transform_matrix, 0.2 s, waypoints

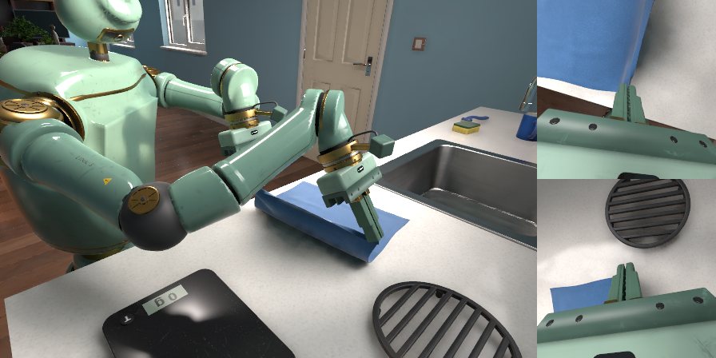R 691 -297 81, 46 -32 -83, -61 -79 -3, 2. L 485 -138 79, 24 -19 -95, -61 -79 0, 2. Camera 541 -721 380, -5 89 -45, 100 7 2
right matrix: 0.651 -0.607 0.456 0.691 -0.517 -0.794 -0.320 -0.297 0.556 -0.027 -0.831 0.081; gripper: 0.002
left matrix: 0.750 -0.615 0.243 0.485 -0.586 -0.789 -0.186 -0.138 0.306 -0.002 -0.952 0.079; gripper: 0.002

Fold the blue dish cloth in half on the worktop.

right matrix: 0.591 -0.591 0.549 0.735 -0.587 -0.782 -0.209 -0.226 0.553 -0.199 -0.809 0.104; gripper: 0.000
left matrix: 0.754 -0.614 0.235 0.531 -0.585 -0.789 -0.185 -0.066 0.299 0.002 -0.954 0.097; gripper: 0.000
